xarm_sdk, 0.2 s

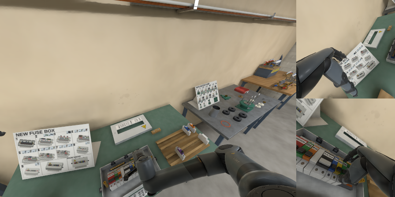R 424 -27 923, 1 2 -100, 100 9 1, 25, tips 17 17 123, 26 73 125, 6 45 64, -14 42 57. L 430 466 1301, 0 0 -100, -97 26 0, 96, tips 17 13 122, 29 -106 123, 6 -107 125, -18 -107 121. Base. Head -14 34. Camera 136 -21 1605, 80 -20 -56, -25 -97 0
right.set_servo_cartesian([424.5, -26.5, 922.6, 179.6, -1.0, 95.4])
right.set_gripper_position(221)
right.move_thumb(17.2, 17.2, 123.3)
right.move_index(25.9, 72.7, 125.1)
right.move_middle(5.6, 44.6, 63.7)
right.move_ring(-13.5, 42.5, 56.9)
left.set_servo_cartesian([430.2, 465.8, 1301.3, 179.9, 0.0, -104.9])
left.set_gripper_position(850)
left.move_thumb(16.9, 12.7, 121.9)
left.move_index(29.1, -106.0, 123.5)
left.move_middle(5.6, -107.0, 124.6)
left.move_ring(-18.0, -107.0, 121.0)
base.move(0.0, 0.0, 0.0)
head.move(-14.4, 34.3)

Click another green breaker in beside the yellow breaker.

right.set_servo_cartesian([424.3, -27.4, 925.0, 179.5, -0.9, 95.4])
right.set_gripper_position(91)
right.move_thumb(19.1, 26.0, 122.3)
right.move_index(24.8, 63.1, 123.0)
right.move_middle(5.6, 44.6, 63.6)
right.move_ring(-13.4, 42.5, 56.9)
left.set_servo_cartesian([430.2, 465.4, 1301.6, 179.9, 0.1, -104.9])
left.move_thumb(16.8, 12.6, 122.0)
left.move_middle(5.6, -106.9, 124.6)
